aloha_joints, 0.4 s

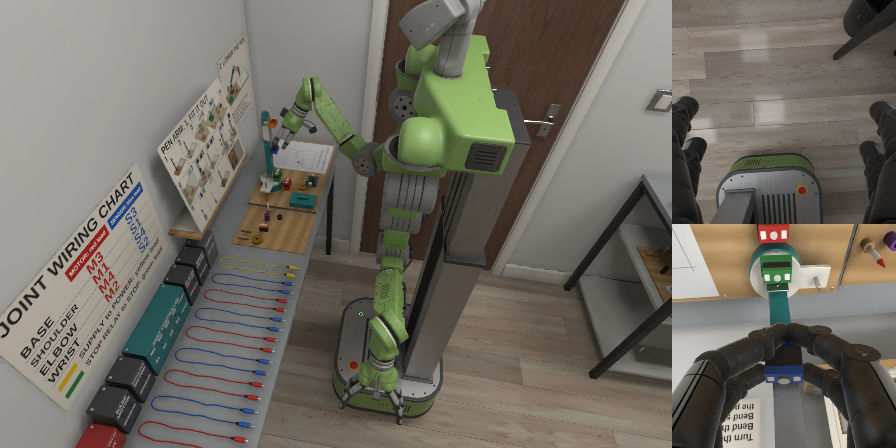R joints 26 -7 51 88 144 136 22, 536 -347 216, 47 5 -88, 1 100 6, 0, tips 18 -2 146, 18 7 146, -18 20 146, -18 -21 146. L joints 90 -26 7 127 148 106 -128, 89 490 22, 3 35 -94, 100 -9 0, 126, tips 18 74 147, 18 -74 147, -18 -74 147, -18 74 147. Torso joints 708. Base. Camera 157 902 1082, 8 -70 -71, -99 -16 4
[1.569, -0.458, 0.122, 2.211, 2.585, 1.845, -2.239, 1.00, 0.018, 0.074, 0.147, 0.018, -0.074, 0.147, -0.018, -0.074, 0.147, -0.018, 0.074, 0.147, 0.449, -0.126, 0.892, 1.542, 2.518, 2.373, 0.389, 0.00, 0.018, -0.002, 0.146, 0.018, 0.007, 0.146, -0.018, 0.020, 0.146, -0.018, -0.021, 0.146, 0.708, 0.000, 0.000, 0.000]

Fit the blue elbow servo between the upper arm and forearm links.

[1.567, -0.458, 0.122, 2.212, 2.584, 1.845, -2.238, 1.00, 0.018, 0.074, 0.147, 0.018, -0.074, 0.147, -0.018, -0.074, 0.147, -0.018, 0.074, 0.147, 0.449, -0.122, 0.879, 1.549, 2.533, 2.350, 0.401, 0.00, 0.018, 0.020, 0.132, 0.018, -0.025, 0.125, -0.018, -0.013, 0.130, -0.018, 0.013, 0.130, 0.708, 0.000, 0.000, 0.000]
